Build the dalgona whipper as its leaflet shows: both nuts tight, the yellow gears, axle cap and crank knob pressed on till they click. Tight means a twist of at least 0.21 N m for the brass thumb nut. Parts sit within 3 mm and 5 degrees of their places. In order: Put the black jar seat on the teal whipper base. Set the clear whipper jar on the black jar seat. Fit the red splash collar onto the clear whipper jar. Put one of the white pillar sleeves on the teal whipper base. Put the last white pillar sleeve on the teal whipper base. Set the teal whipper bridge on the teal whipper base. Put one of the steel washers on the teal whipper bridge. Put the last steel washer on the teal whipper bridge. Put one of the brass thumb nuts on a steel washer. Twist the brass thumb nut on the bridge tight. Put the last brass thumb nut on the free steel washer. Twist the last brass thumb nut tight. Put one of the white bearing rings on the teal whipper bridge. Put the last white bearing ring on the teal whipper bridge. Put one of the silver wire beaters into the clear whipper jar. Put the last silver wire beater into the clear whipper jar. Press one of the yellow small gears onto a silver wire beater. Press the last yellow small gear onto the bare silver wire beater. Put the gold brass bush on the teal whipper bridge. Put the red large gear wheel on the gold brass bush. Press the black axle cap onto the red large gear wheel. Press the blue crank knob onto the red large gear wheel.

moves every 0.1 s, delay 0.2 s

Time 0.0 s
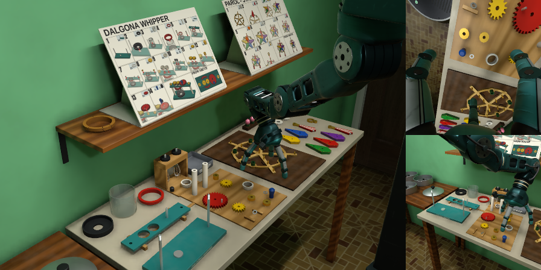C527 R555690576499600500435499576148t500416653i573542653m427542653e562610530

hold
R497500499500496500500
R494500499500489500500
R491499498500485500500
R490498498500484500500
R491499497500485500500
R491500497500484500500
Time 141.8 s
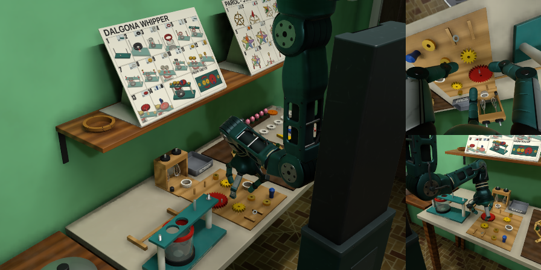C527 R530698549482597513402482496066t500459648i535520648m464521648e562639488

R506506501498516503500t500499502m499500502
R507505501498516503500t500499501i500500501
R507505500497515503500t500498502i501500502m499501502
R507505500497515503500t500499501
R507505501498516503500
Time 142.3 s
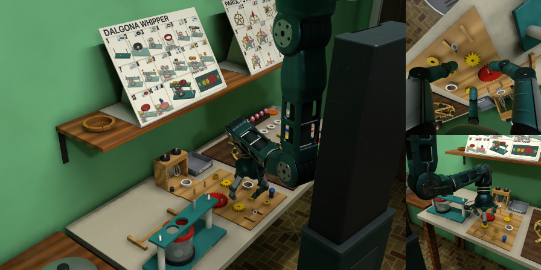C527 R533701549480597514406477526069t500457651i537521650m463522651e560639488

R504508501498516503500
R501511500497515503500
R500513499497515502500
R501513499497514502500
R500508499498509502500
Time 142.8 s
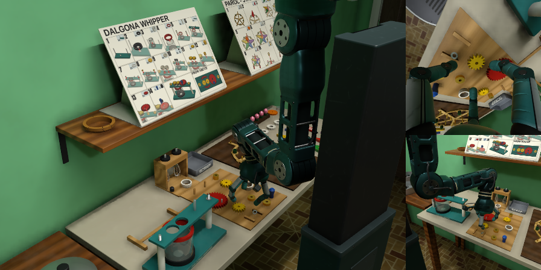C527 R535706550479597516419474553071t500456651i538522651m462522651e558639490

R500502500
R500500500
hold
hold
R499502501
R498505501
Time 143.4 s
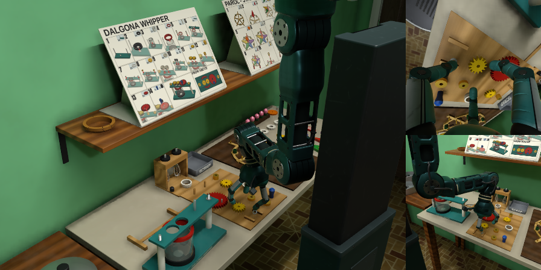C527 R535708549479596516424474560071t500456651i538522651m462522651e558639490

R498506502
R498505502
R499505501
R499505500
R500505500
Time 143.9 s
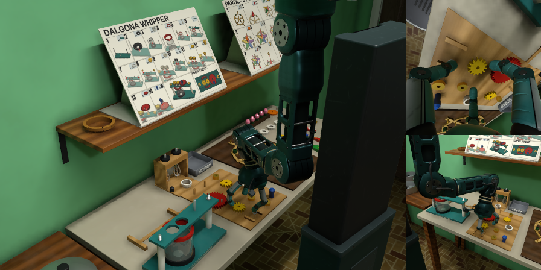C527 R534711550479597516424474560071t500456651i538522651m462522651e557640492

R500504500
R500504500
R500500500
hold
hold
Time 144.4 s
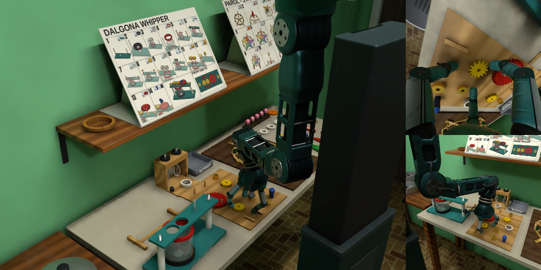C527 R534712550479597516424474560070t500457651i538522651m462522651e557640492

hold
hold
hold
Rt500499500
R499501500
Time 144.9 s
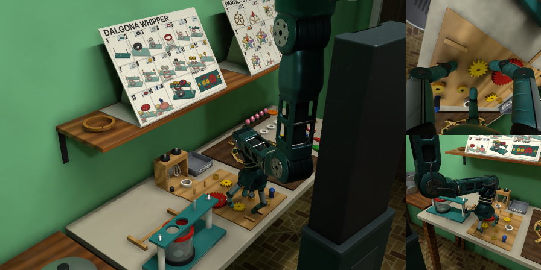C527 R534712550479597516424474560070t500457651i538522651m462522651e557640492

R498502499
R497502499
R497502499
R497501499
R496501499t500498501
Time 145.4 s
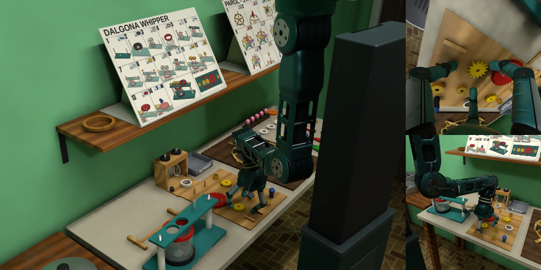C527 R533713550479597516424474560070t500457651i538522651m462522651e557640492

R496501499
R495501499
R495501500
R495501500
R496499501t500501500
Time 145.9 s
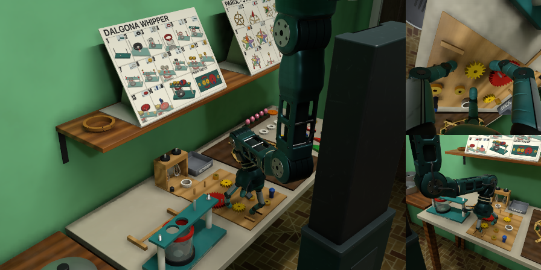C527 R532713549479597515424474560071t500456652i538522651m462522651e557640493

R496499501
R497500501
R498501501
hold
hold
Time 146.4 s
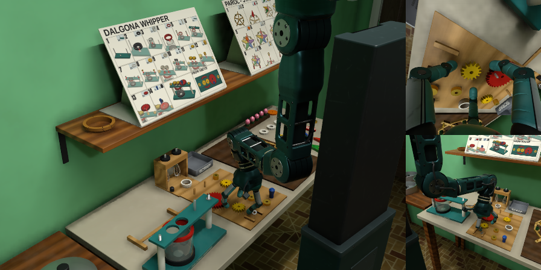C527 R530713550479596516424474560071t500456652i538522651m462522651e557640493

hold
R501500500
R503498500
R504497500
R504497500
R505497500
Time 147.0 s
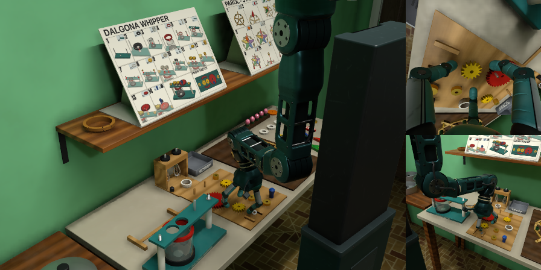C527 R531712550479596516424474560071t500456652i538522651m462522651e557640493

R505499500
R506500500
R506501500
R506501500
R504502499
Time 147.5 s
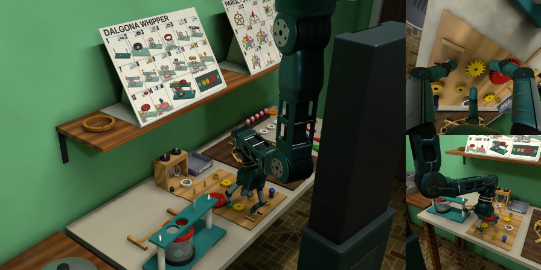C527 R534711550479596516424474560071t500456652i538522651m462522651e557640492

R501502500
R500503500
hold
R500502500
R499502500
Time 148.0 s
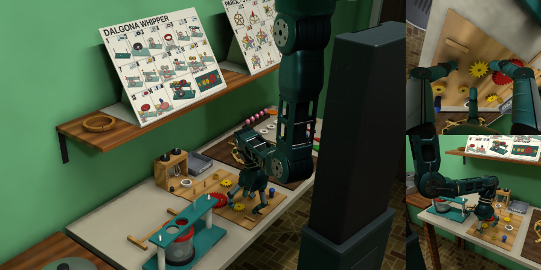C527 R535713550479597516424474560071t500457652i538522651m462522651e557640492

R500500500
hold
hold
hold
hold
Rt500499500
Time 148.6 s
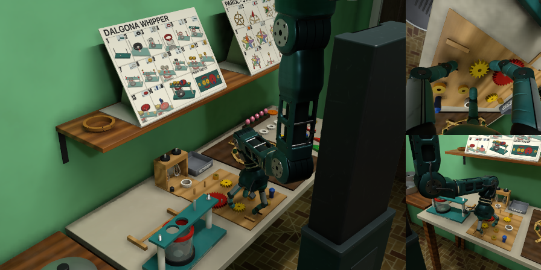C527 R535713550479597516424474560070t500457651i538522651m462522651e557640492

hold
R499500500
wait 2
R499501499
hold
R498502499
R498502499
R497503498t500499500
hold
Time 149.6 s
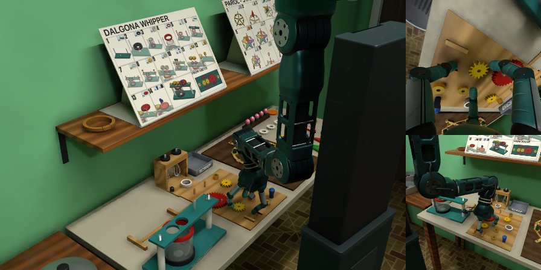C527 R534713549479597516424474560070t500457651i538522651m462522651e558640492

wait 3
Rt500497501
hold
hold
R499502500
R497501500t500496501
R496501500
R496501500
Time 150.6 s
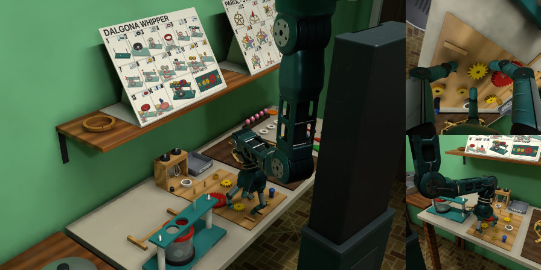C527 R534713549480597515424474560070t500458651i538522651m462522651e558640492

R496502500
R495502500t500498501
R495502500
R496503500
R496503501
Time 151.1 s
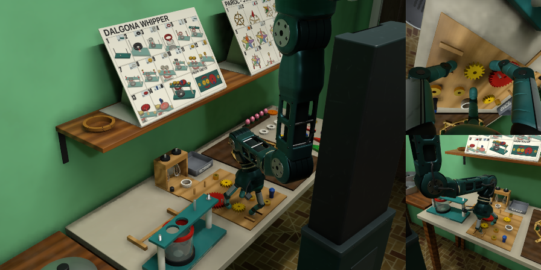C527 R531713549480597515424474560071t500456651i538522651m462522651e557640493

R496503502
hold
R498503501
Rt500499501
hold
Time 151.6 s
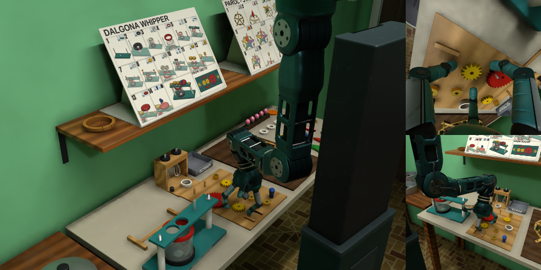C527 R530713549480597515424475560071t500456651i538522651m462522651e557640494

Rt500498501
hold
R497502500
R495502500
R494502499
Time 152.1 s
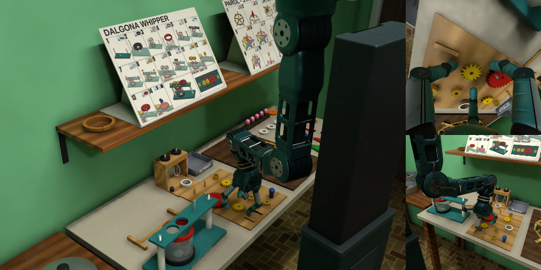C527 R530713549480597515424475560070t500457651i538522651m462522651e557640494

R494502499
R496502499
hold
hold
hold
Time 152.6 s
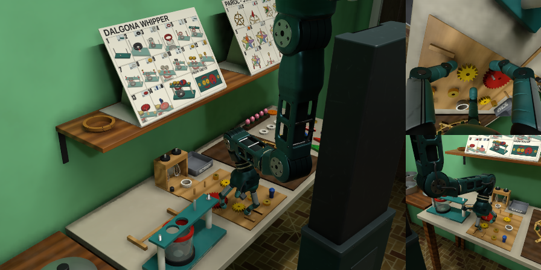C527 R528713549480597515424475560070t500457651i538522651m462522651e557640494

hold
hold
R499496500
R500492500i498499496m503498496
R507493497499500499500t500500499i496498493m505497493
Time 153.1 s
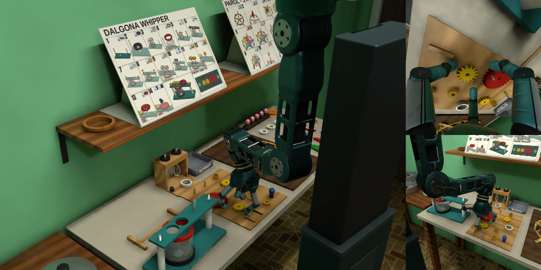C527 R528713549479597515424474560071t500456652i538522651m462522651e557640494

R513496494t500501499i494497490m506497490
R515499493499500498500t500501500i491495489m508495489
R515501493498500498500t500504499i499499501m501500501
R512504494497500497500t500508496i497498501m503498501
R508507495497500496500t500504494i497498496m503498496
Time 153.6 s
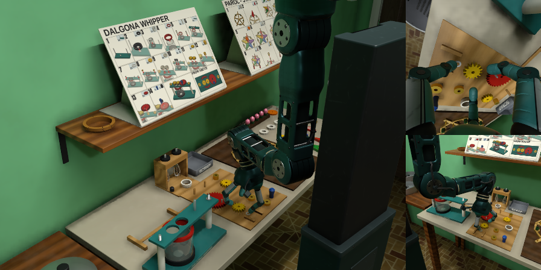C527 R533710546481597514424477560057t500456651i529517640m471517639e558639491

R507508495497500496500t500505491i492496494m508495494
R507508496498500497500t500510489i493496496m507496496
R505505497499500498500t500511492i494497499m506497499
Rt500508495i495497499m505497499
Rt500505498i495497499m504497499
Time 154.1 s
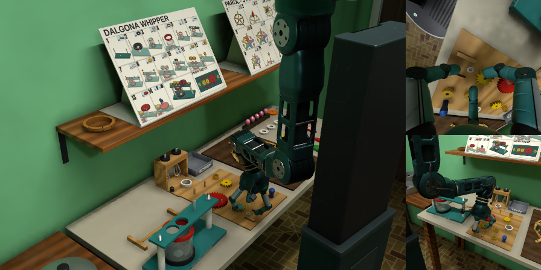C527 R538714544487599509423484561038t500469639i522513637m478513637e558640491

Rt500504500
Rt500505500i498499500m502499500
R499502501499500499500t500502499i499499499m501499499
R499504501498500497500t500501500i500500501m500500501
R499505501497500497500i499500500m501500500
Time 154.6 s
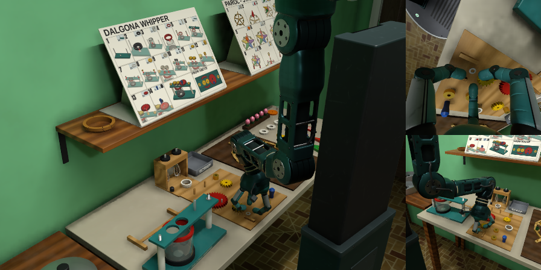C527 R538714543488599509422485561024t500478636i517510636m483510636e558640491

R500506500497500497500t500502499i497498498m503498498
R500506501498500497500t500501500i500500499m501500500
R500505500498500497500t500502501i501501501
R500504500498500497500t500501501
R500504500498500498500
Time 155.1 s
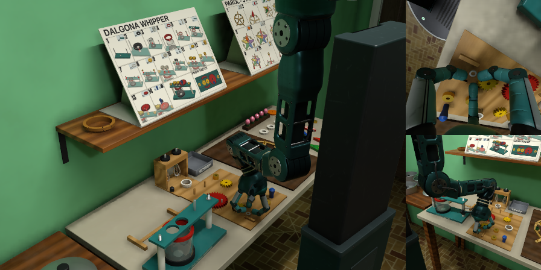C527 R538717544493600504422492562021t500479636i515509635m485509636e556640496

R500504500
R500502500499500499500
hold
hold
hold
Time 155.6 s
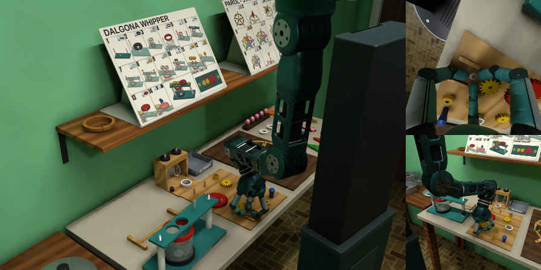C527 R538719544497600502422496562022t500480637i517510637m484509636e555640498

R500502500
R500504500
R500503500500500499500
hold
hold
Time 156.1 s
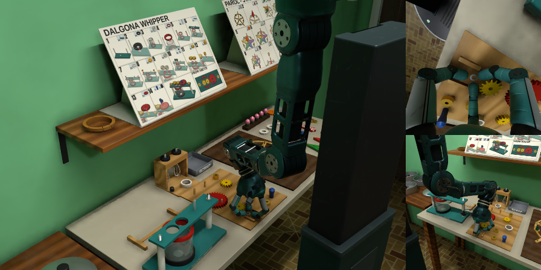C527 R538720544497600501422497562022t500480637i517510637m484509636e554640499

hold
hold
R500501500
hold
R499501500
hold
R500501500
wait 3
Rt500500501
hold
hold
Ri500500499
hold
Ri501500500
hold
Rt500501500i499499500m501499500
Rt500505500i496498500m504498500
hold
Rt500504500i496498500m504498500
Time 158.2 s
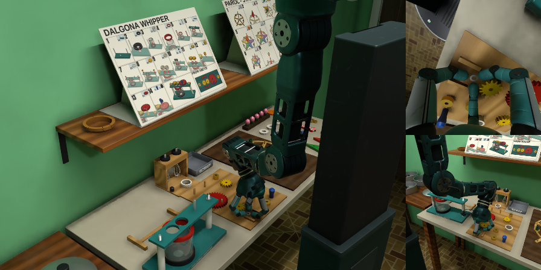C527 R538720543498600501422497562019t500483636i516509636m485509636e554640499

Rt500503500i496498500m504498500
R500501500t500503500i496498500m504498500
Rt500501500i498499500m502499500
Ri498499498m503498498
Rt500502498i496497496m505497496
hold
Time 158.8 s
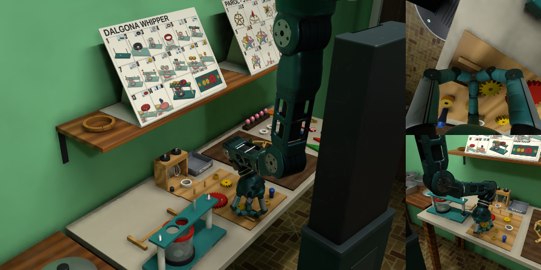C527 R538720544497600502422497562010t500487636i512507637m489506637e554640499

hold
R500497500501500502500
R500493499502500503500
R500490499503500504500
R500490499503499504500
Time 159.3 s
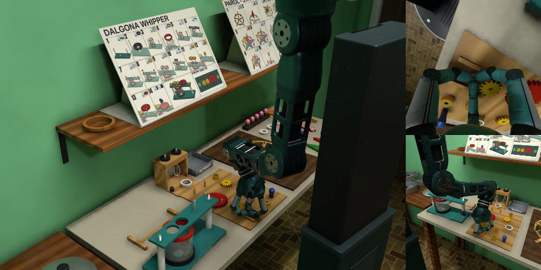C527 R538719544496600503422495562010t500487636i512507636m489506637e555640497

R500491500502495502500
R499493500502489500500
R498493500502486500500
R499493501502486500500
R500492501502486500500
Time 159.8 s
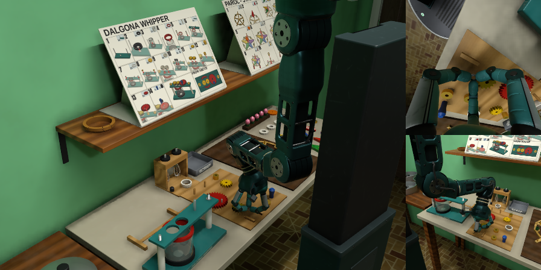C527 R537714543491599506416489553010t500487636i512507636m489506637e558640492

R499492500502486500500
R498492500502486500500
R498493500502486500500
R499493500502486500500
R498492500502486499500
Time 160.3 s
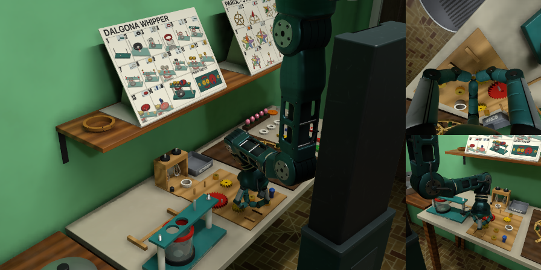C527 R537710544489599507405488528010t500487636i512507636m489506637e560639489

R494492500502485499500
R491492500501485498500
R489492500500484498500
R488493499500484498500
R489493499501484499500
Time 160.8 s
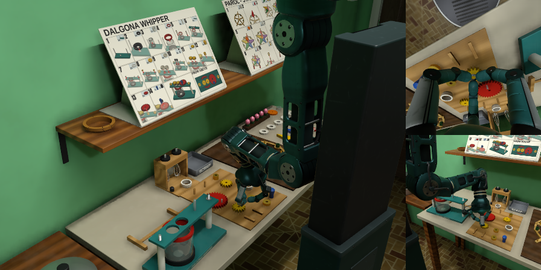C527 R534706544490599507401489500010t500487636i512507636m489506637e562639488

R489492500501484499500
R489493500500484498500
R488493500500484498500
R488492500500484498500
R489491500501484498500
